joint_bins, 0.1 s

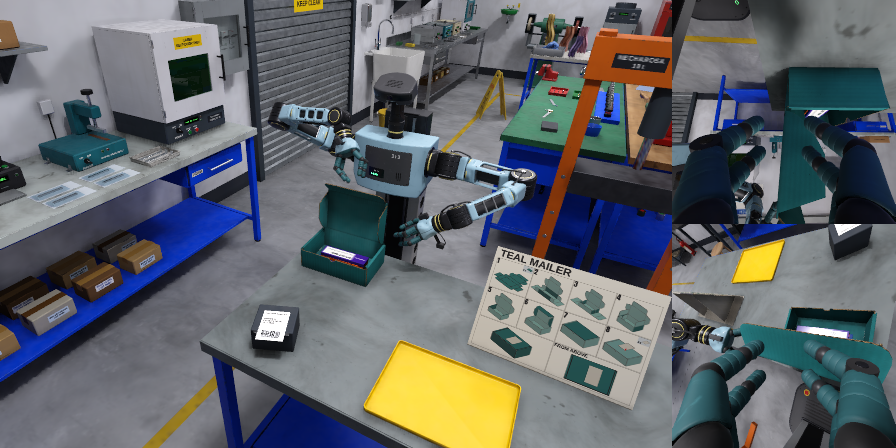R joints 131 51 -90 130 -75 62 -12, 385 -27 317, 46 50 -73, 26 -87 -42, 40, tips 19 -28 131, 19 28 131, -19 28 131, -19 -29 131. L joints 113 84 -121 119 -38 57 15, 390 175 135, 0 -82 -57, 100 0 0, 40, tips 19 28 131, 19 -28 131, -19 -28 131, -19 28 131. Torso joints 625. Base. Camera 1663 538 950, -77 -38 -51, -45 89 2

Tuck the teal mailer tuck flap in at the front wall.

122 130 122 131 116 122 127 77 128 132 129 128 124 128 128 123 128 128 132 128 129 133 129 134 120 123 128 127 128 138 128 128 119 128 128 118 128 128 138 128 128 128 128 128
